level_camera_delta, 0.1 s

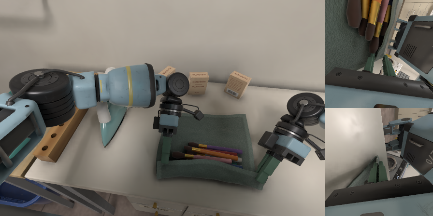R 256 429 137, -53 60 -60, -10 -75 -66, 3. L 9 431 191, -12 61 -79, -9 -80 -60, 23. Base. Head 9 49. Camera 1279, 0 75 66, 100 0 0

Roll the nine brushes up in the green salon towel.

R500499500500500500497 L498500492500500500493 B500500500 E501500
